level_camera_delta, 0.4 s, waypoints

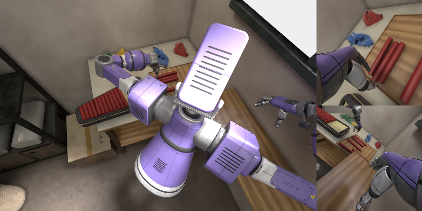R 500 634 325, 0 100 0, -43 0 90, 96, tips 15 -12 123, 21 106 124, 4 106 125, -13 107 122. L -5 884 785, -3 99 -16, -17 -16 -97, 17, tips 15 -24 124, 15 -70 125, 7 -43 74, -10 -40 66. Base. Camera 1006, 0 86 51, 100 0 0

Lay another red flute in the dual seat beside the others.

R500500500 L569499516516455500501t500500500i500501500m500500499r500500499 B500500500
